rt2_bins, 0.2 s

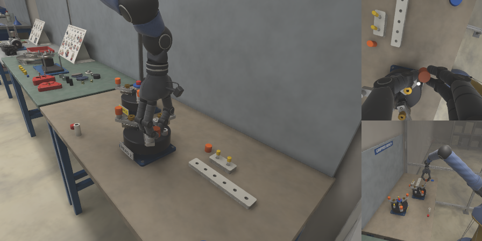R 377 -841 180, -2 0 -100, -89 46 2, 15, tips 0 -17 176, 15 22 178, -15 19 177. Base. Camera -199 -1002 540, 87 13 -48, 18 -98 5

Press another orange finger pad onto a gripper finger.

0 141 143 133 128 128 128 254 128 128 128 128 128 128 128 128 128 128 128 128
